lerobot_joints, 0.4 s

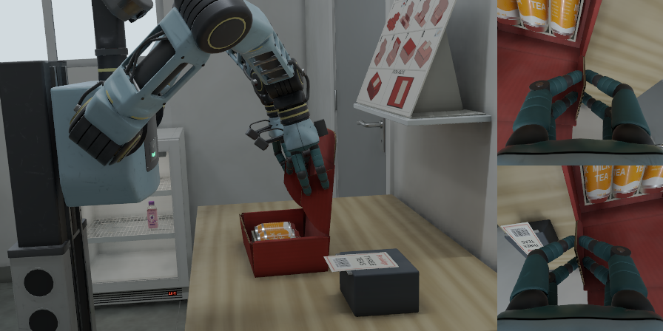R joints 137 25 -126 115 109 -64 -7, 447 -89 178, 26 -6 -97, 14 99 -2, 0, tips 18 -11 129, 19 5 128, -19 10 129, -19 -6 128. L joints 152 17 -141 119 -57 51 172, 435 116 177, 25 9 -97, -27 96 2, 0, tips 19 10 129, 19 -3 127, -19 -10 129, -19 5 127. Torso joints 658. Base. Camera 263 -1208 433, 5 98 -18, 100 -6 -5
{"right_j1.pos": 136.6, "right_j2.pos": 25.1, "right_j3.pos": -125.9, "right_j4.pos": 114.7, "right_j5.pos": 109.0, "right_j6.pos": -63.9, "right_j7.pos": -7.1, "right_grip.pos": 0, "right_thumb_x.pos": 18.5, "right_thumb_y.pos": -10.5, "right_thumb_z.pos": 129.2, "right_index_x.pos": 18.6, "right_index_y.pos": 5.1, "right_index_z.pos": 127.8, "right_middle_x.pos": -18.6, "right_middle_y.pos": 10.2, "right_middle_z.pos": 129.2, "right_ring_x.pos": -18.6, "right_ring_y.pos": -5.6, "right_ring_z.pos": 128.2, "left_j1.pos": 152.1, "left_j2.pos": 16.9, "left_j3.pos": -141.5, "left_j4.pos": 118.9, "left_j5.pos": -56.7, "left_j6.pos": 51.3, "left_j7.pos": 172.3, "left_grip.pos": 0, "left_thumb_x.pos": 18.8, "left_thumb_y.pos": 10.5, "left_thumb_z.pos": 128.7, "left_index_x.pos": 18.6, "left_index_y.pos": -3.5, "left_index_z.pos": 126.5, "left_middle_x.pos": -18.6, "left_middle_y.pos": -9.6, "left_middle_z.pos": 128.7, "left_ring_x.pos": -18.6, "left_ring_y.pos": 4.6, "left_ring_z.pos": 127.2, "t1.pos": 658.5, "forward.pos": 0.0, "left.pos": 0.0, "turn_left.pos": 0.0}

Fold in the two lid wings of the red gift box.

{"right_j1.pos": 135.6, "right_j2.pos": 31.2, "right_j3.pos": -125.5, "right_j4.pos": 117.4, "right_j5.pos": 106.7, "right_j6.pos": -61.9, "right_j7.pos": -20.6, "right_grip.pos": 0, "right_thumb_x.pos": 18.4, "right_thumb_y.pos": -10.7, "right_thumb_z.pos": 128.4, "right_index_x.pos": 18.6, "right_index_y.pos": 4.5, "right_index_z.pos": 128.0, "right_middle_x.pos": -18.6, "right_middle_y.pos": 9.7, "right_middle_z.pos": 129.4, "right_ring_x.pos": -18.6, "right_ring_y.pos": -5.2, "right_ring_z.pos": 128.3, "left_j1.pos": 150.9, "left_j2.pos": 24.6, "left_j3.pos": -140.7, "left_j4.pos": 121.4, "left_j5.pos": -60.8, "left_j6.pos": 50.7, "left_j7.pos": 159.7, "left_grip.pos": 0, "left_thumb_x.pos": 18.8, "left_thumb_y.pos": 11.5, "left_thumb_z.pos": 128.7, "left_index_x.pos": 18.6, "left_index_y.pos": -2.5, "left_index_z.pos": 126.5, "left_middle_x.pos": -18.6, "left_middle_y.pos": -10.5, "left_middle_z.pos": 128.7, "left_ring_x.pos": -18.6, "left_ring_y.pos": 3.6, "left_ring_z.pos": 127.2, "t1.pos": 658.8, "forward.pos": 0.0, "left.pos": 0.1, "turn_left.pos": 0.0}
